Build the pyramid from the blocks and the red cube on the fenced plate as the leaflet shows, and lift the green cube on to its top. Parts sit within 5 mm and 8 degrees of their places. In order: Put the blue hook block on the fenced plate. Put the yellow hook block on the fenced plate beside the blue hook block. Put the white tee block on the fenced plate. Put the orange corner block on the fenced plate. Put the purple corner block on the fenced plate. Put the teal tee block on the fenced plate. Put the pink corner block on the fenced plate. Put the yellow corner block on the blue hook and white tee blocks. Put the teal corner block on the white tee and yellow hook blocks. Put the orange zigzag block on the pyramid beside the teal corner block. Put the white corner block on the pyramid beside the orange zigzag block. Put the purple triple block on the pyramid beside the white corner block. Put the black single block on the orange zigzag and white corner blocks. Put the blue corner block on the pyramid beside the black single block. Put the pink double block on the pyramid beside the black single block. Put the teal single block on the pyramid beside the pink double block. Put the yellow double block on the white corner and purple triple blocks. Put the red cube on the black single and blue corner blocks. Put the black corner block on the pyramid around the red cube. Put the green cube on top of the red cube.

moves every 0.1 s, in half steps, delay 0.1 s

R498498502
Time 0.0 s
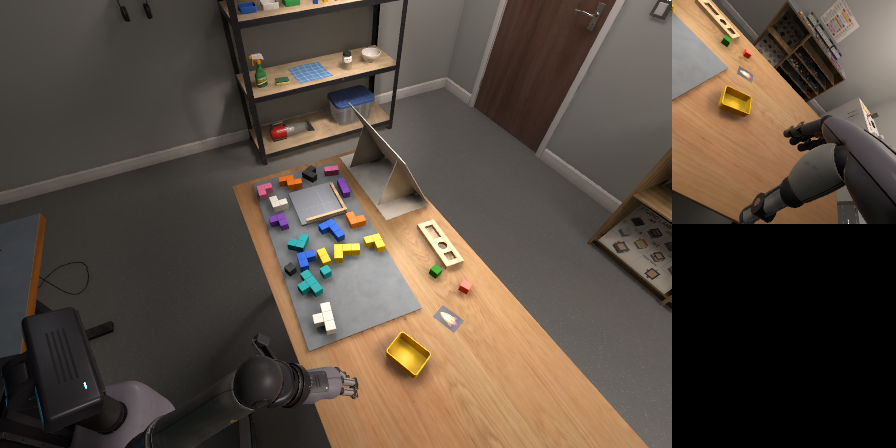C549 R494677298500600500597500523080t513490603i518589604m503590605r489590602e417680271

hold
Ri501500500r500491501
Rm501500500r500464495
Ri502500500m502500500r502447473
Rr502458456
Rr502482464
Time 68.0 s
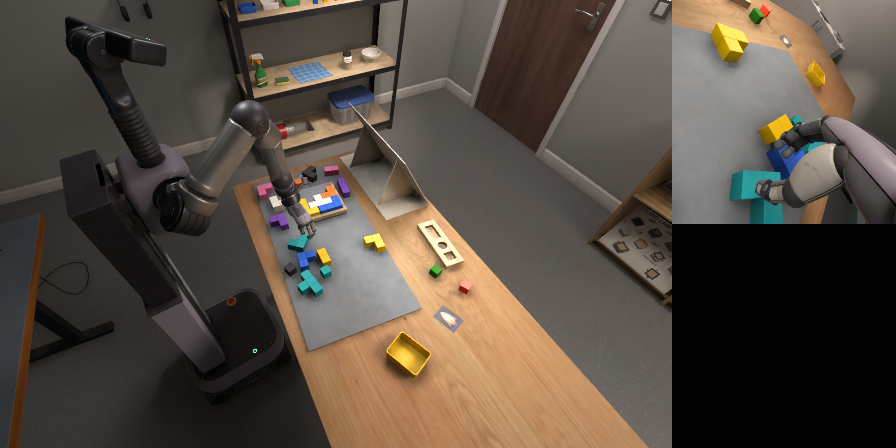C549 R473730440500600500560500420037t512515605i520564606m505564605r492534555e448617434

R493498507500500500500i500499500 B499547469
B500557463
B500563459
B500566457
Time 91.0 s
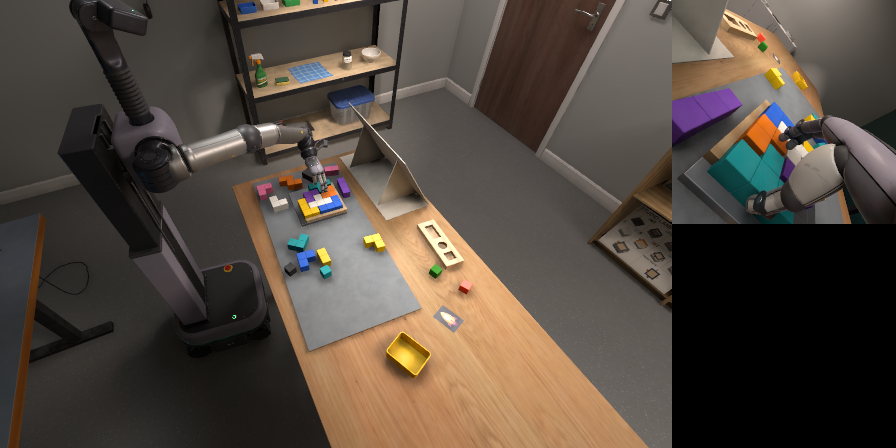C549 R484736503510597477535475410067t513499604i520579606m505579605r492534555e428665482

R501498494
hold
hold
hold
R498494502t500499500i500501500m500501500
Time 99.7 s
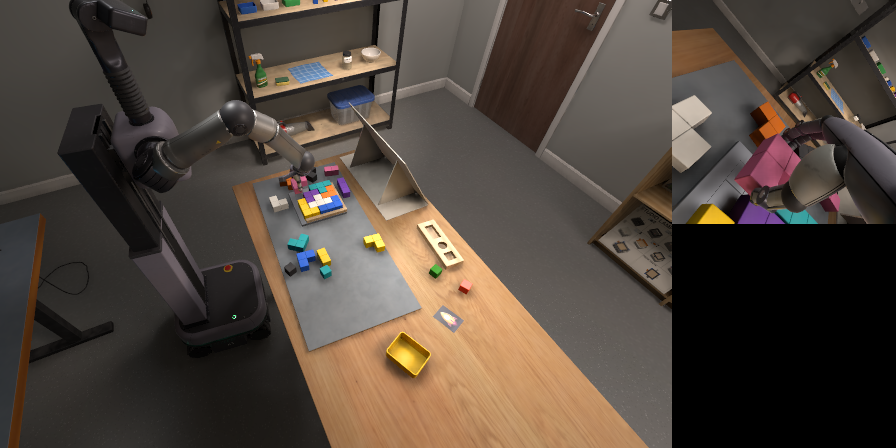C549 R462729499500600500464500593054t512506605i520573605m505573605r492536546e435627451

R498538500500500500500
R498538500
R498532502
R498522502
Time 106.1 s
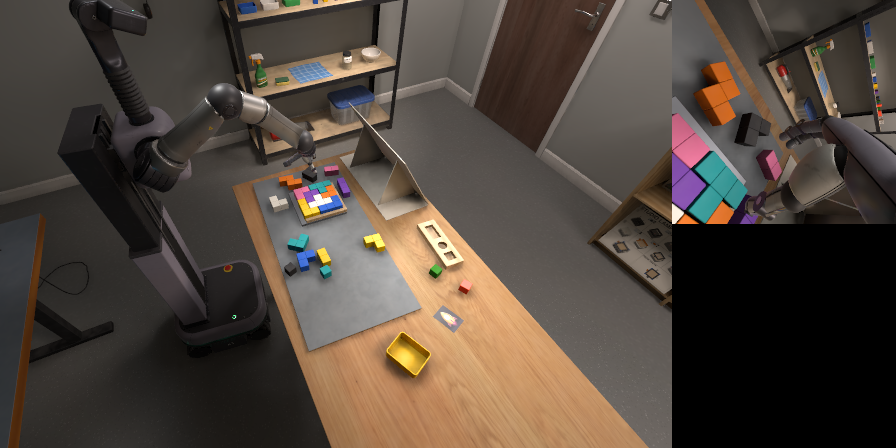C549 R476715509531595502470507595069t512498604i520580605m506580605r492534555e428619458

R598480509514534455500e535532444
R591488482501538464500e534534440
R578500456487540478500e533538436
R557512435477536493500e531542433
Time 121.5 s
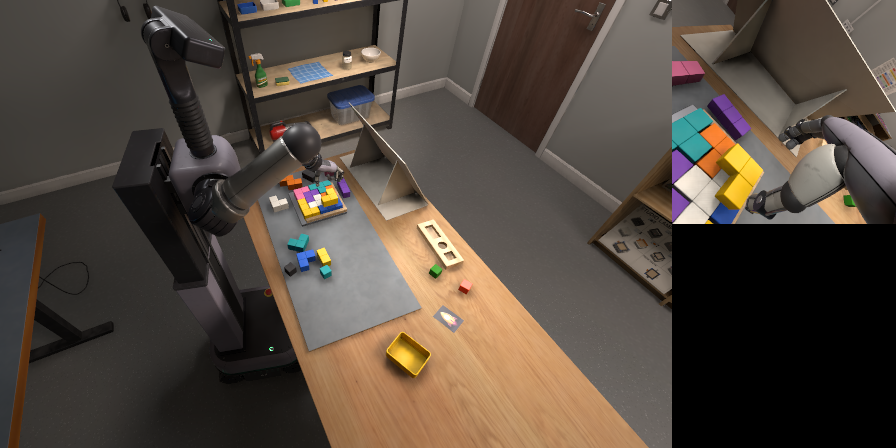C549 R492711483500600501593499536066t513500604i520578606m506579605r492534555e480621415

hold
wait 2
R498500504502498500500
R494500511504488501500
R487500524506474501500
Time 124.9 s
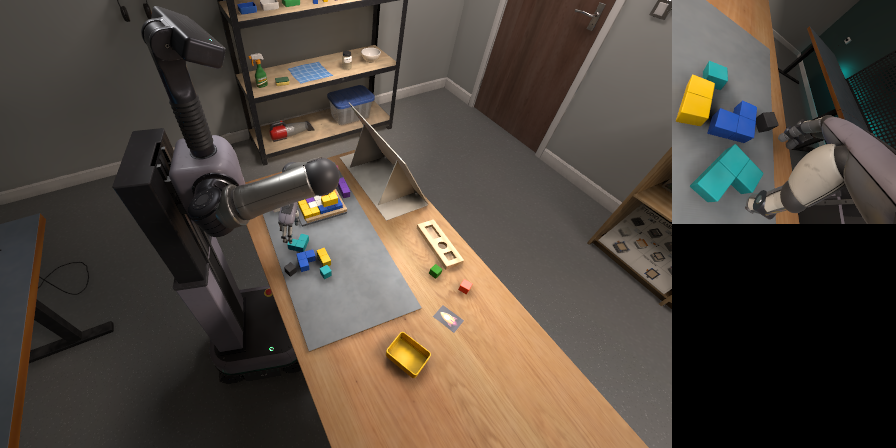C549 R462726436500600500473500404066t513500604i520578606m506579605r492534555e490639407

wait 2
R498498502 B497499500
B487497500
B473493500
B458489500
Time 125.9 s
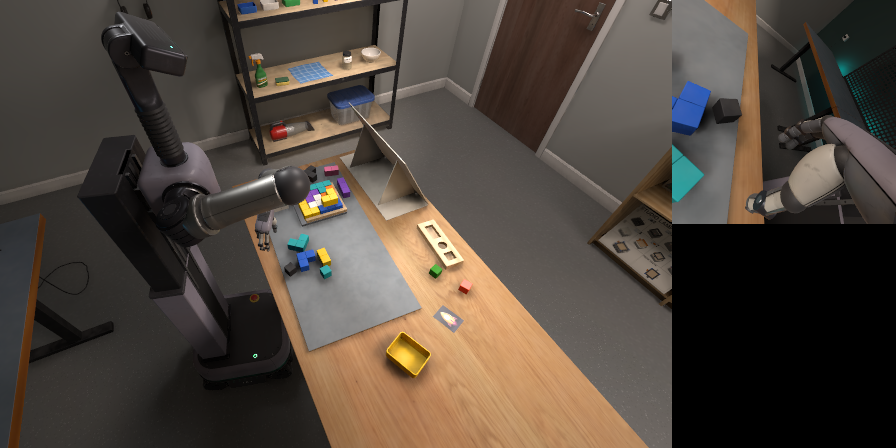C549 R441726427500600500473500404066t513500604i520578606m506579605r492534555e470639398

B454488500
B467491500
B482495500
B494502502
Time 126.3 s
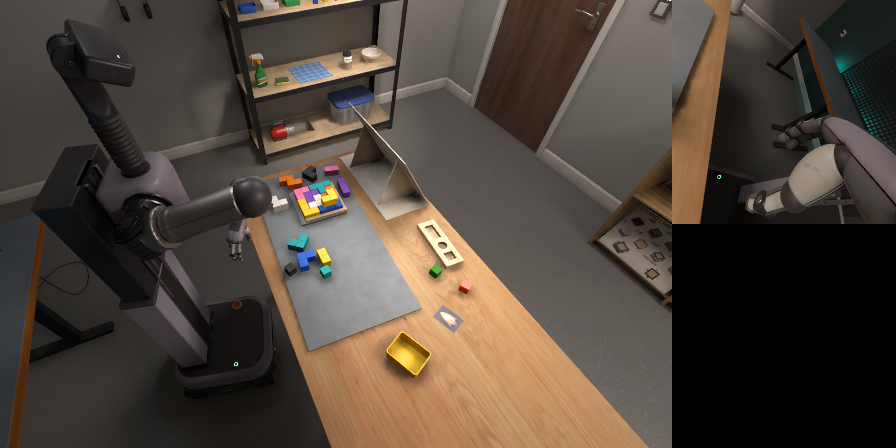C549 R422726418500600500473500404066t513500604i520578606m506579605r492534555e452639389

B499513507
B498526514
B494538521
B492549527
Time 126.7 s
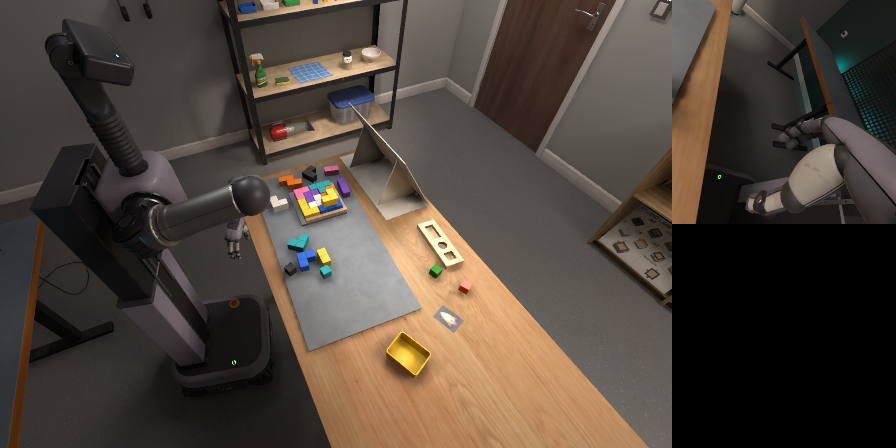C549 R422726423500600500474500403066t513500604i520578606m506579605r492534555e450639395

B490558531
B489564534
B489567536
B489567537
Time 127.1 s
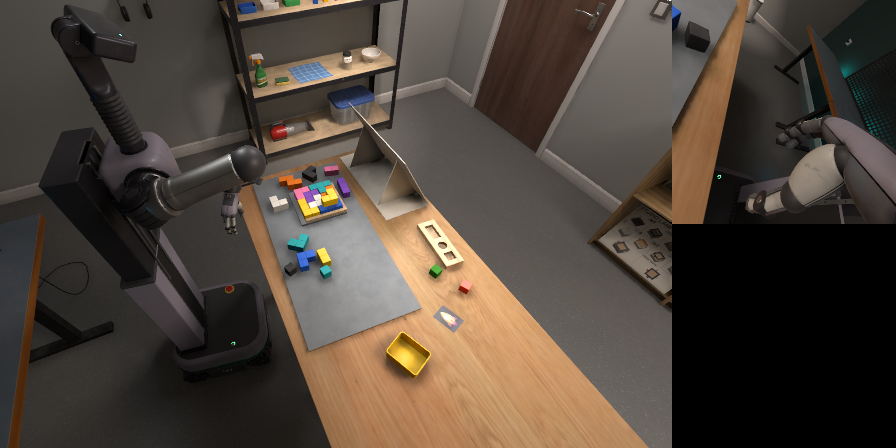C549 R412726450500600500483500402066t513500604i520578606m506579605r492534555e443639424

B489564536
B490559533
B492551528
B494541522
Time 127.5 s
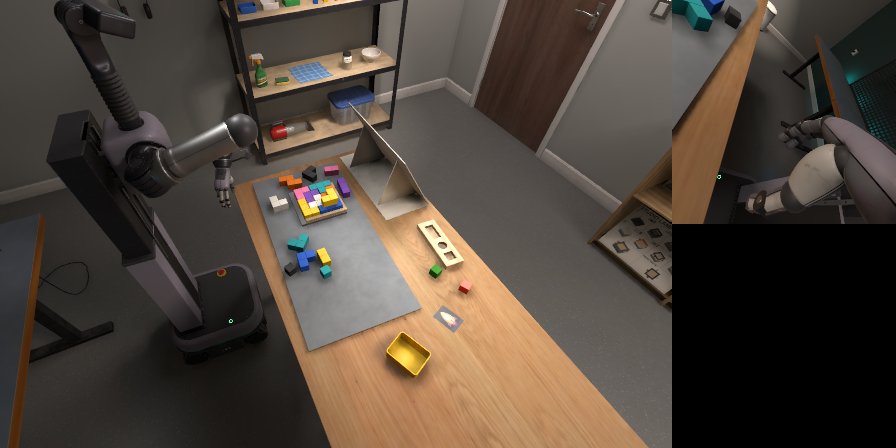C549 R401726478500600500492500400066t513500604i520578606m506579605r492534555e433639458

B496529516
B498516509
hold
hold
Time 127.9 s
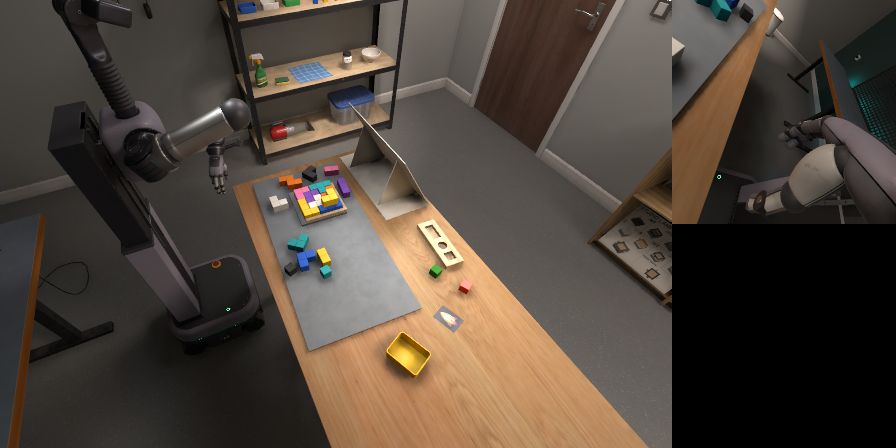C549 R392726496500600500498500400066t513500604i520578606m506579605r492534555e427639474

hold
hold
hold
R505498495500512500500t500505500i500497500m500496500
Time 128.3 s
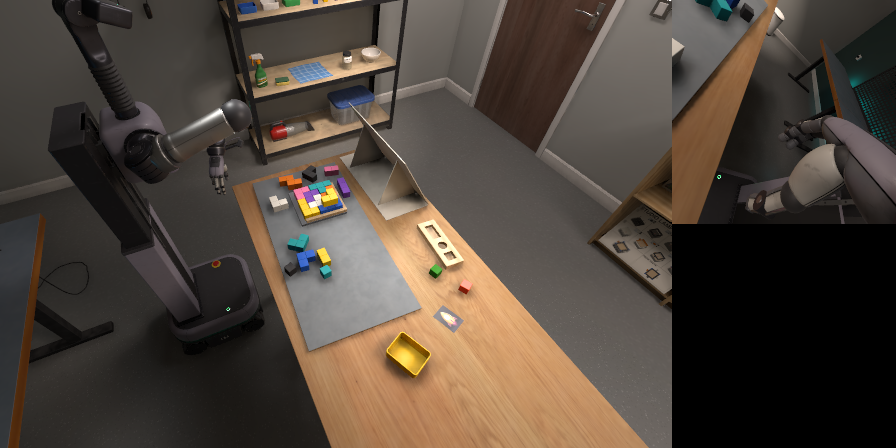C549 R392726495500600500498500400066t513500604i520578606m506579605r492534555e427639474

R516494484500524500500t500513500i500489500m500488500
R530492472500544500500i500489500m500488500
R541490465500558500500t500501500i500501500m500499500
R550488458500572500500t500508499i499498499m500497499r500500499
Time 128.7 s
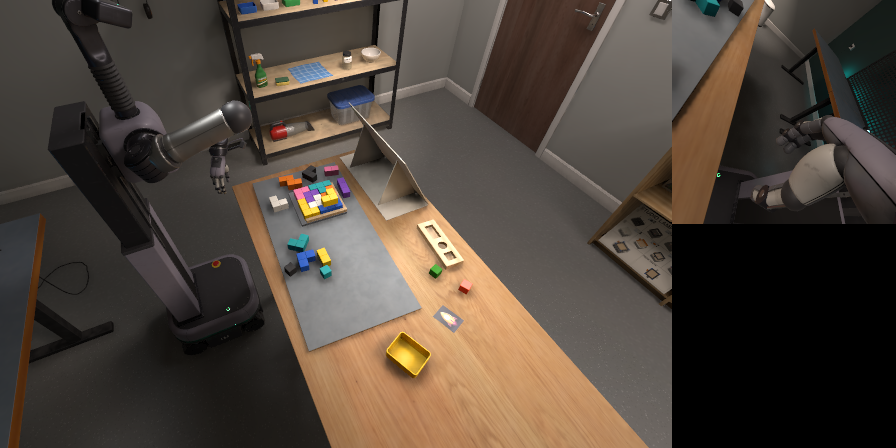C549 R394726493500600500486500401047t513510604i520569606m506569605r492534555e428638469

R555488453500580500500t500502500i500496500m500496500r500499500
R557488449500584500500t500503500i500496500r500500501e508502374
R557490449500586500500t500504500i500498500m500498500r500500501
R557492449498586500500t501515498i499493499m500494499r500501498
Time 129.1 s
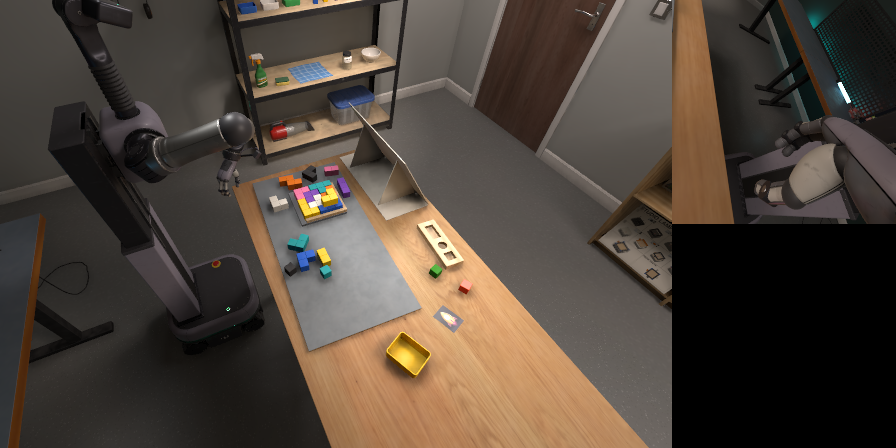C549 R402724487500600500450500413040t513514604i520567605m506566605r492533555e431637450

R557494449498586500500t500499500i500498500m499500500r500500499
R557494449498584500500m500501500
R557496451500584500500t499492501r500500501
R557498451500584500500r500500501
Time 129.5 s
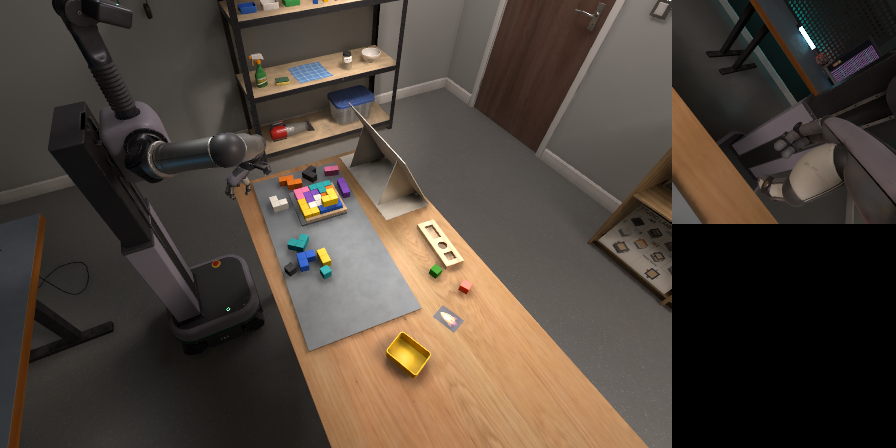C549 R414723477500600500411500454034t513517604i520564605m505564605r492534555e429638430

R557500451500586500500e459526400
R557500451498586500500e454530403
R555502449498584500500
R557502449498584500500
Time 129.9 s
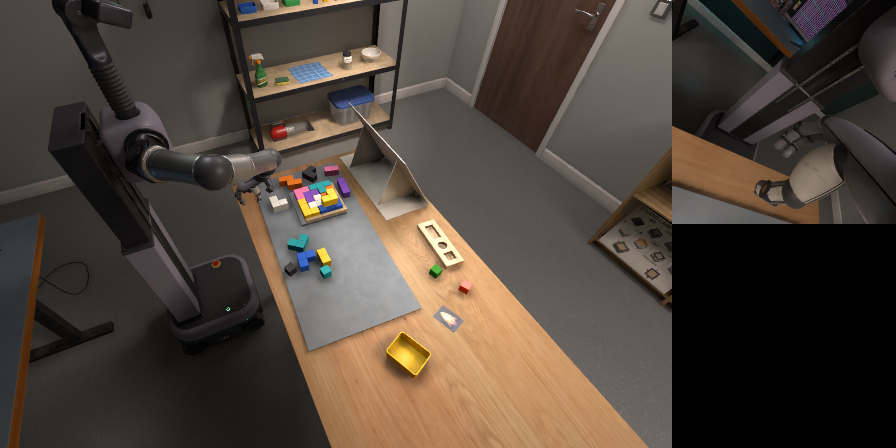C549 R424723468499600500400499502038t513514605i520565605m506565605r492534556e423642413

R557504451500584500500
R557506451500586500500
R557508451500586498500
R557508451498584500500
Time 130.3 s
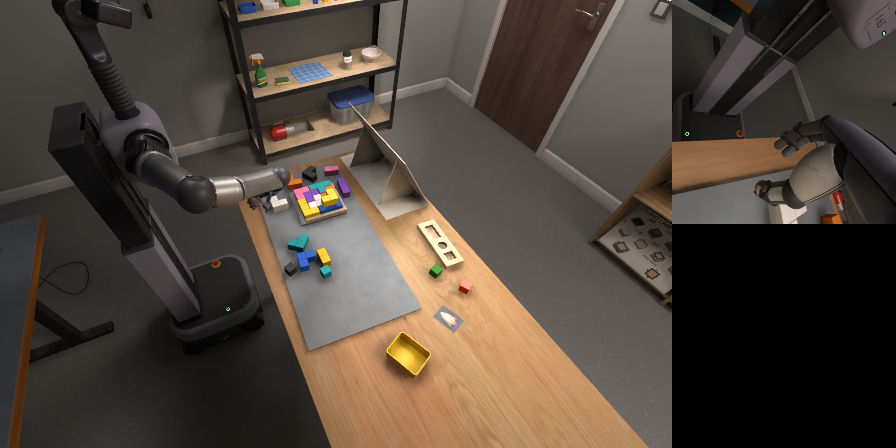C549 R434723460499600500413499550039t513513605i520565605m506565605r492534556e414647400

R557510451498584500500
R557512451498584500500
R557514451500586500500
R559514451500586498500
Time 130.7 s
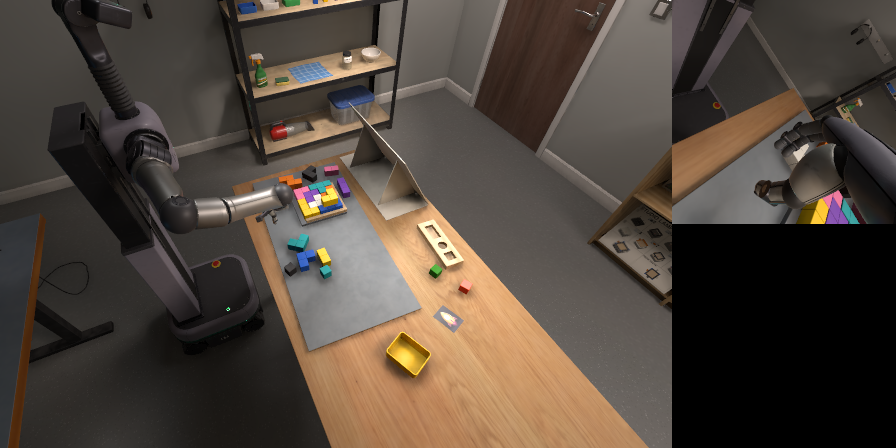C549 R443725451499600500448500585039t513513605i520565605m506565605r492534556e404655390

R557516451500584498500
R555516453500580498500
R550516456500574500500
R541512465500562500500
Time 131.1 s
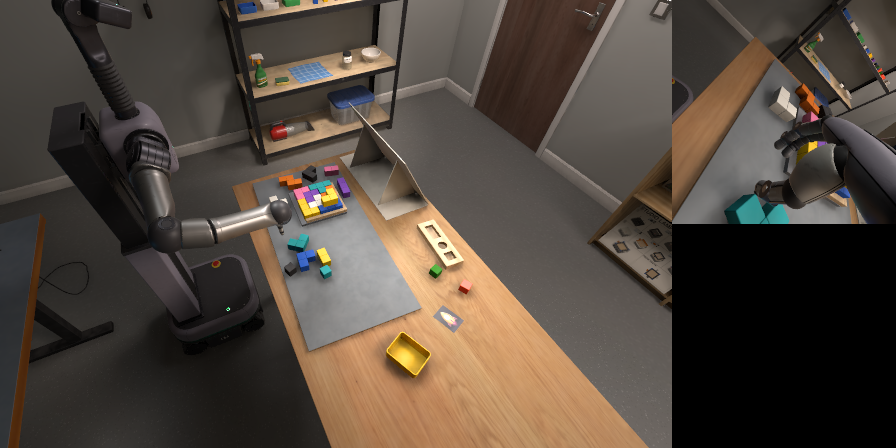C549 R452728444500600501489499599039t513513605i520565605m506565605r492534556e395667385

R532510474498546500500
R518504486498528500500
R509502495
hold
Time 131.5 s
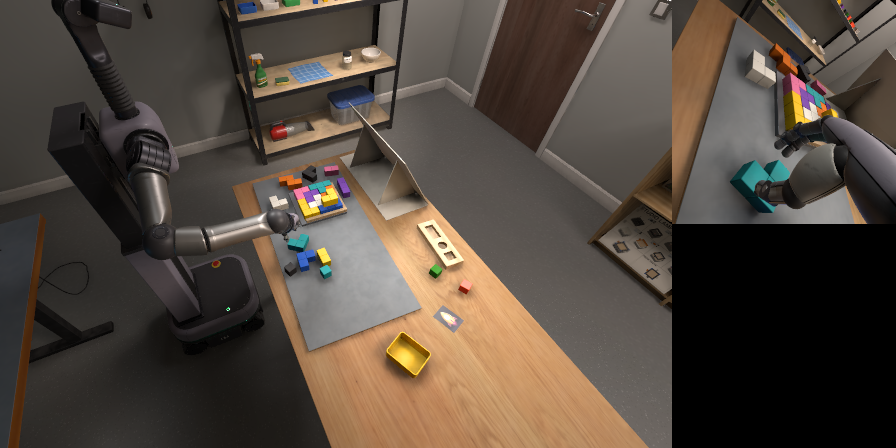C549 R459730437499600500525500597039t513513605i520565605m506565605r492534556e391670384

hold
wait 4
R498498504
hold
hold
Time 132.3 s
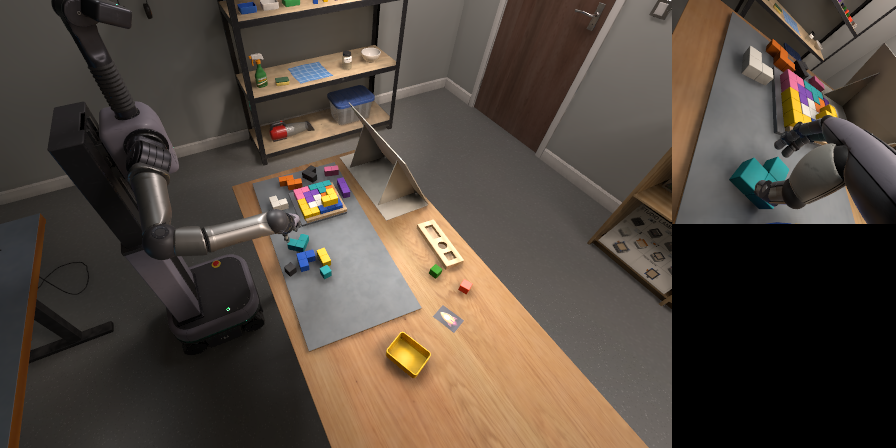C549 R460730437499600500527500596039t513513605i520565605m506565605r492534556e391670384

hold
R500512498500500498500
R502526496
R502540496
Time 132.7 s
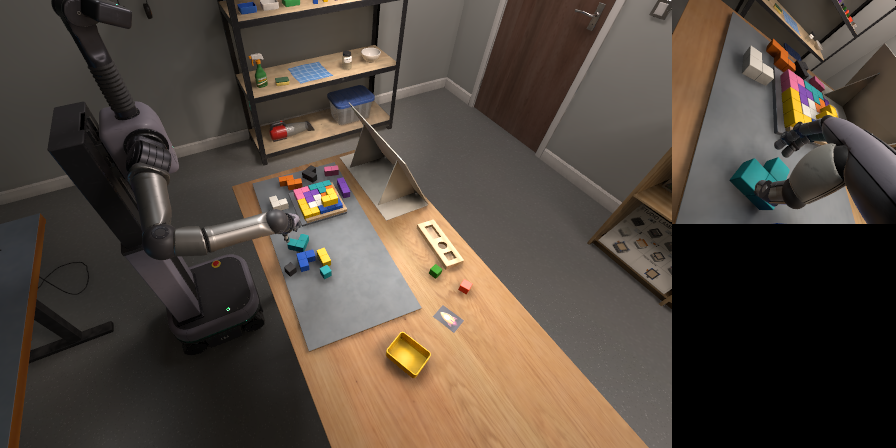C549 R460731437500600500527500596039t513513605i520565605m506565605r492534556e391670384

R500544500
R500542502
R500536502
R500524500
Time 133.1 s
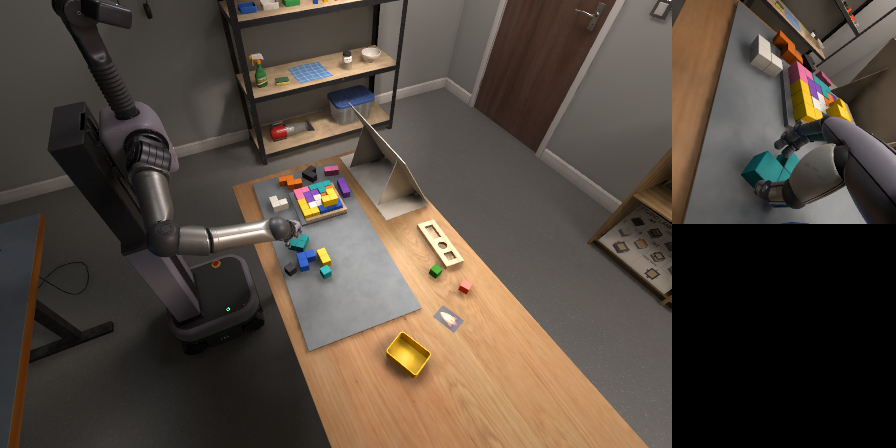C549 R460738437500600500527500596039t513513605i520565605m506565605r492534556e393668385

R498516500
hold
hold
hold
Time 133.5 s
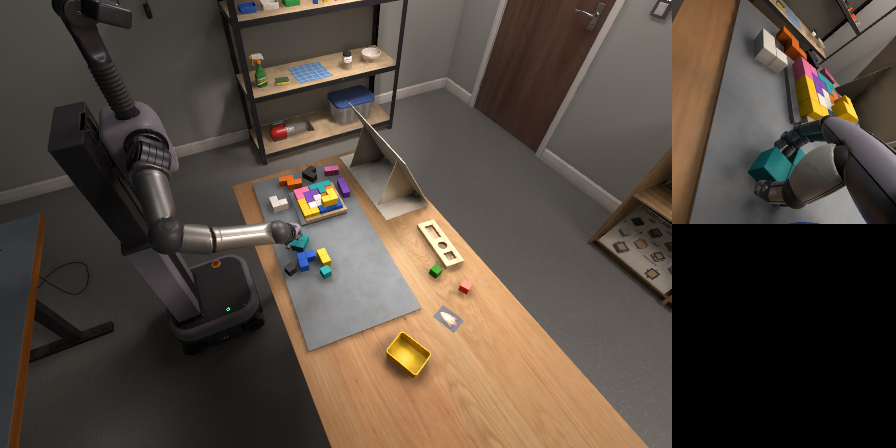C549 R460741437500600500527500596039t513513605i520565605m506565605r492534556e395667385

Rt500505500i500496500m500496501
Rt500513500i500488500m500489501
Ri500488500m500488500
Rt500509500i500491500m500491500
Rt501510497i499496498m499497498r500500499
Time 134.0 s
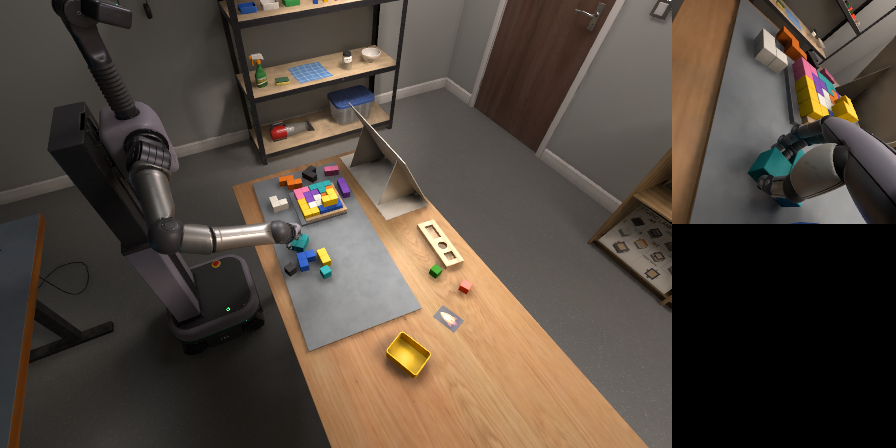C549 R460741437500600500527500596025t512519605i520557606m506557606r492534556e395667385

Rt502521493i498493497m499494496r500500497
R500496502t503528489i498489495m499490494
R500478502t503526490i498487496
R501456506500502500500t503526490i498484495m500485494r500500498
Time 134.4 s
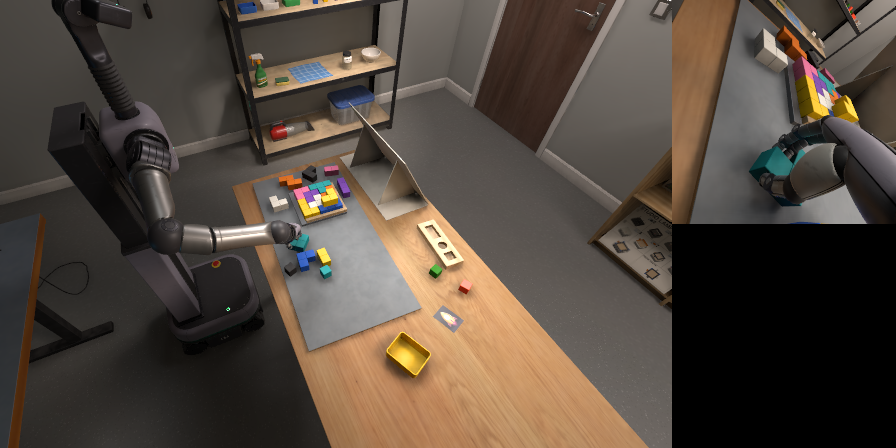C549 R460741437500600500527500596024t513522604i520558605m505559605r492534553e395667385

R505430523500514500500r500500498
R510416544500528500500r500500498
R520420577498548500500
R529434605498562500500m499486495r500500498
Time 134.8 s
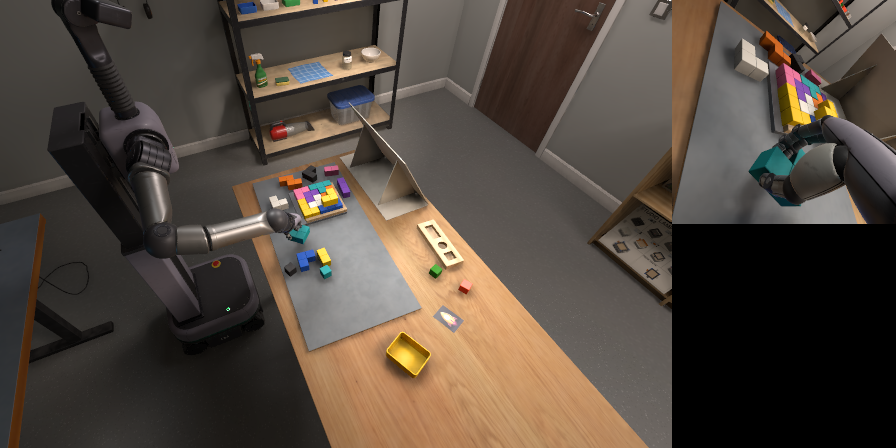C549 R461730441500600500536500593023t513522604i519558605m506558605r492534551e392669384

R531452621500570500500
R530464623502570500500
R529474619502568498500r500501498
R529482617502568498500
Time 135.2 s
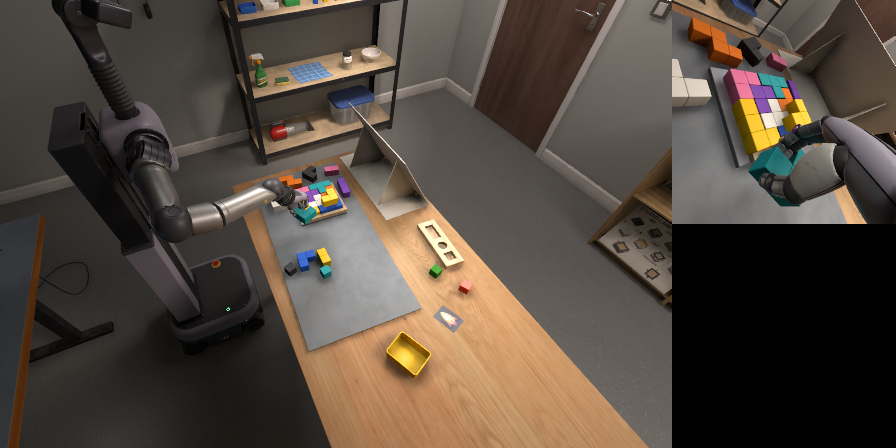C549 R466722459500600499569501572023t513522604i519558605m506558605r492534549e401659388

R527488614502566498500
R523494600502558498500
R518498579502546498500r500501499
R510500546502528498500
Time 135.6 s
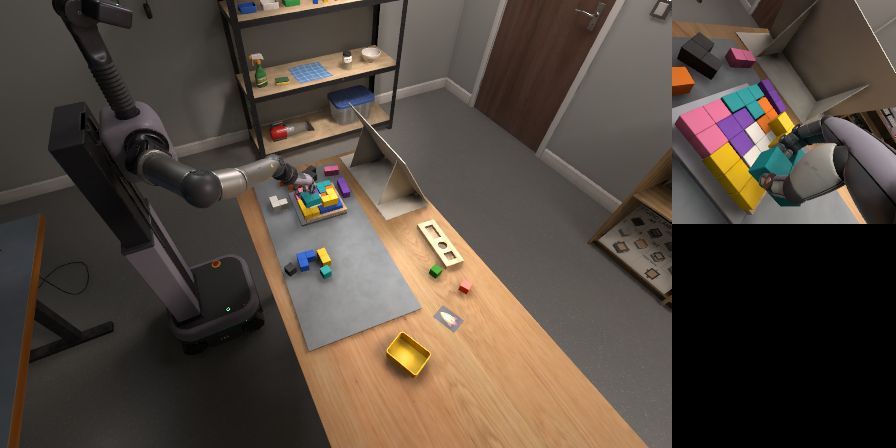C549 R471720478500600499590501544023t513522604i519558605m506558605r492535547e418645404

R503498521
hold
hold
hold
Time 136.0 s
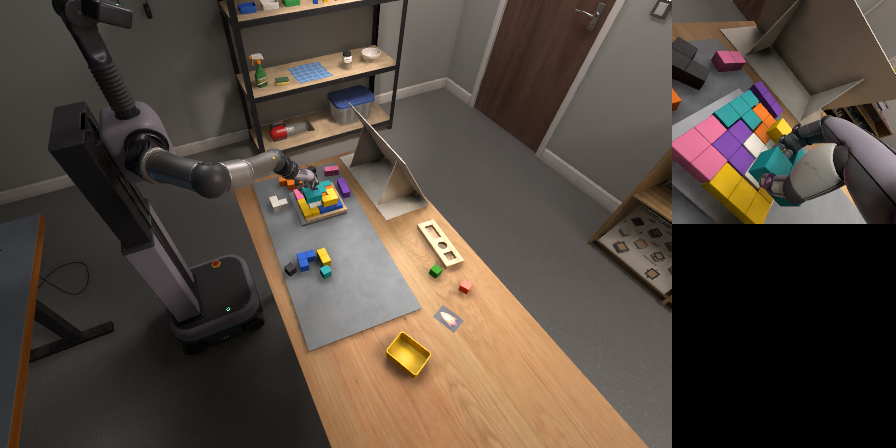C549 R472721481500600500594500535023t513522604i519558605m506558605r492536547e422644411

R498500502
R496504501498498500500
R494510499496498498500
R494522499
R496532499
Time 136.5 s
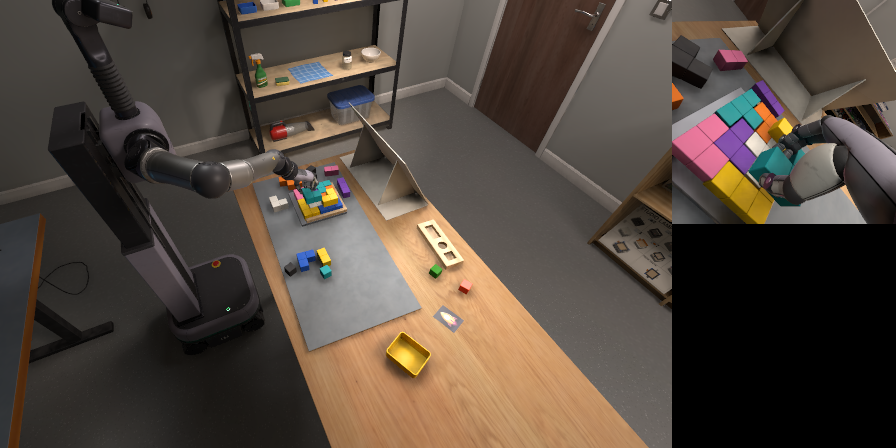C549 R472721481500600499593500536023t513522604i519558605m506558605r492536547e422644411

R498540502498500500500
R500540502
R498532502
R498522502
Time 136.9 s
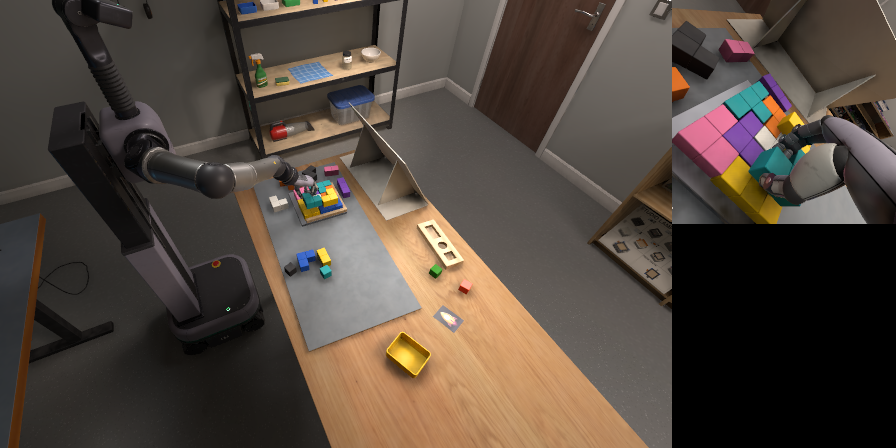C549 R471728481501600498593500536023t513522604i519558605m506558605r492536547e424646413

R498512500
R498506500
hold
R498500502
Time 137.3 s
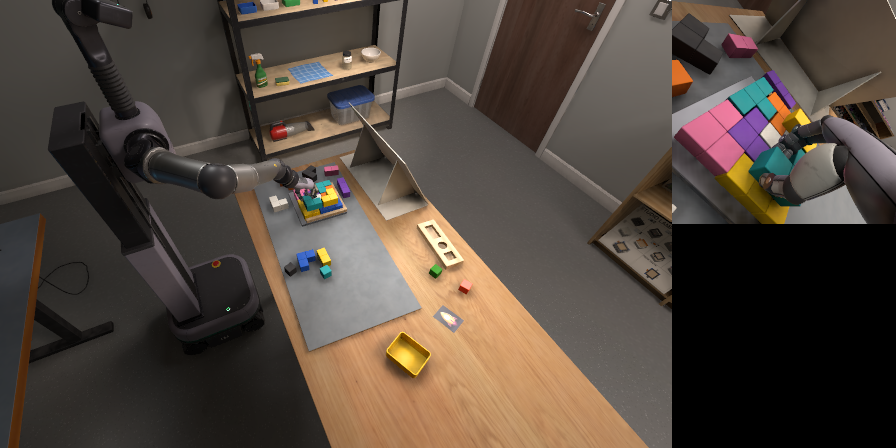C549 R471731481501600498593500536023t513522604i519558605m506558605r492536547e425647414

hold
hold
Rt501514496i500492498m499493497
Rt499500500i500499500m500499500
Rt500499500i500502500m500502500
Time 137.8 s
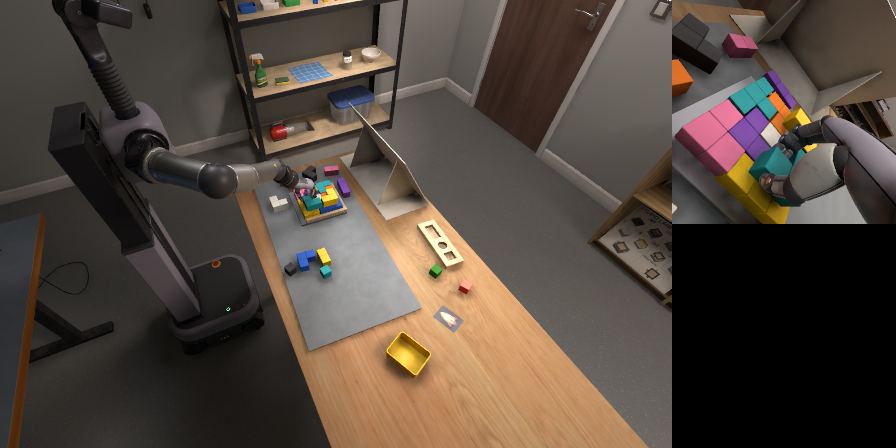C549 R471731481501600498593500536024t513521604i520558605m506558605r492536547e425647414

Rt500498500i499503500m500503500
Rt500497500i500504500m500504500
Rt500492500i500507500m500507500r500499502
Rt500485500i500515500m500514500r500499504
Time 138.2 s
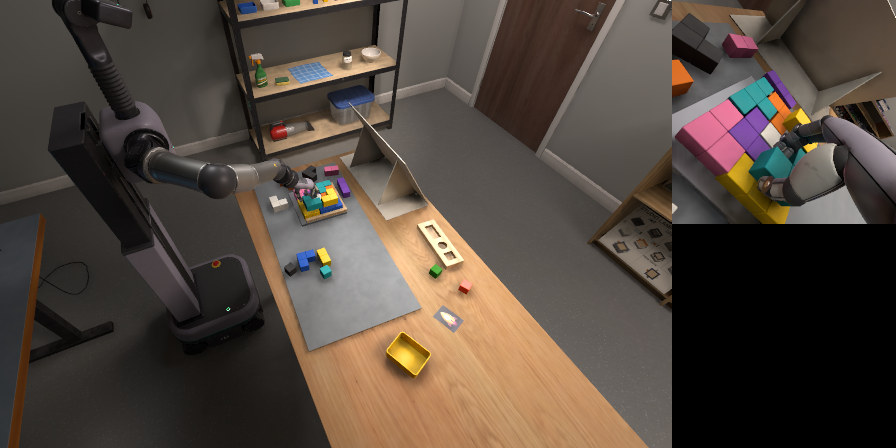C549 R471731481501600498593500536032t512517605i519562605m506562606r492536547e425647414

Rt500482500i500518500m500517500r500500505
Ri500512500r500499505
Rr500499504
Rr500499503
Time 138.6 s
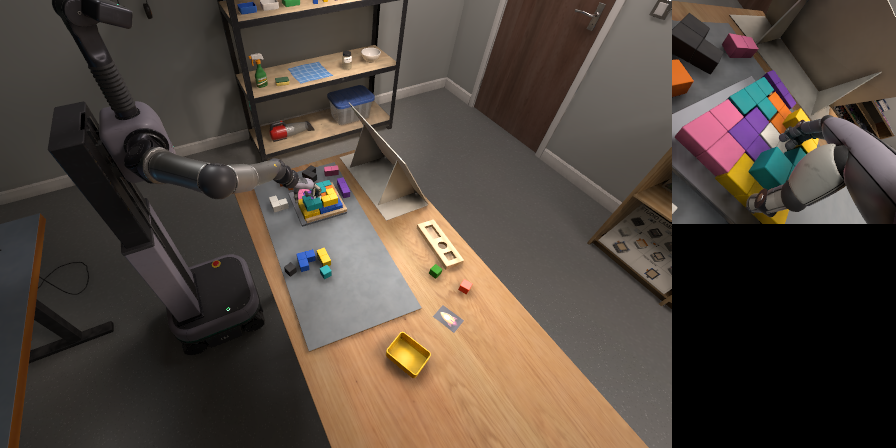C549 R471731481501600498593500536067t512499605i519579606m506579606r492534553e425647414

Rr500500502
R498490502
R498472502r500500501
R490458517
R474452543500504500500
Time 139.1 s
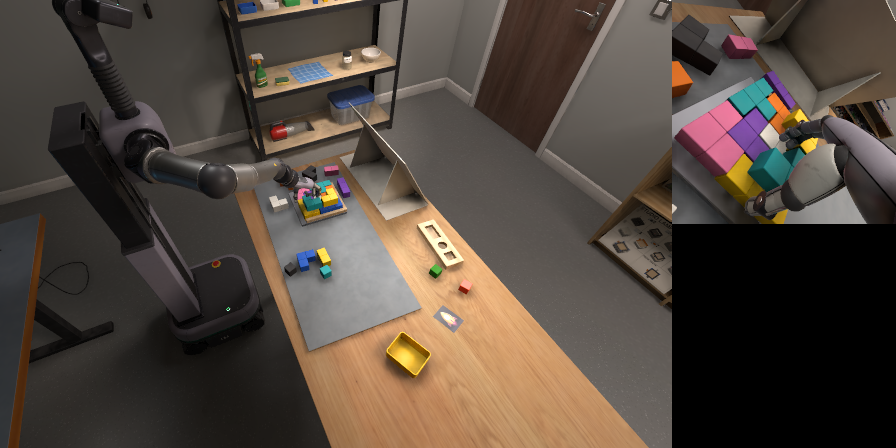C549 R471730481501600498593500536069t512498605i519580606m506580606r492534555e425647413

R454462575502506500500
R439478601502510500500
R430498616502510500500e540498598
R428512622502512500500
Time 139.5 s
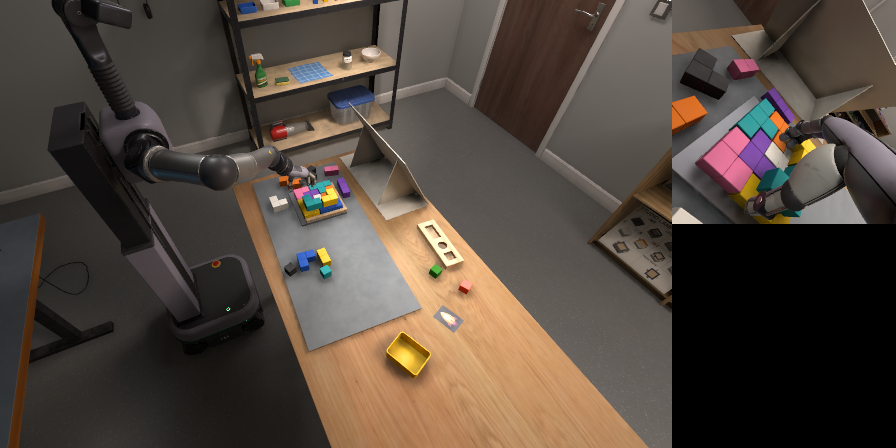C549 R467723489501600498594500534069t512498605i519580606m506580606r492534556e427643419

R428524618502512500500
R433528610502510500500
R442530593502508500500
R454526573502506500500
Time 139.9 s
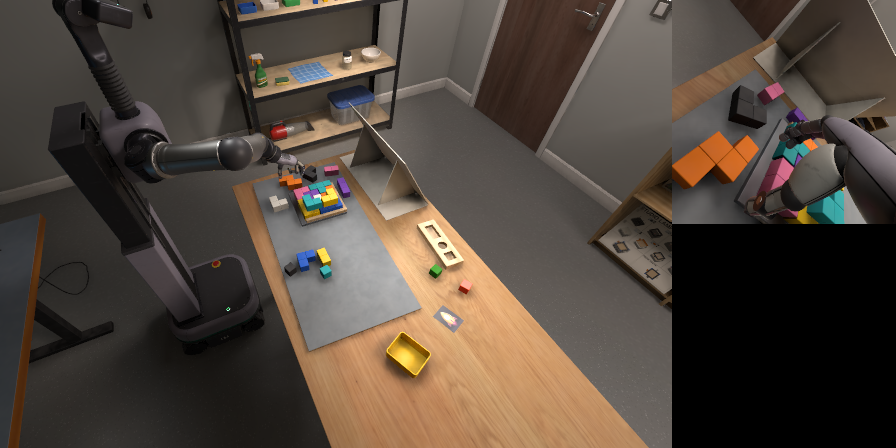C549 R454726511501600499596500527069t512498605i519580606m506580606r492534556e433644439

R468518548
hold
R493502509
hold
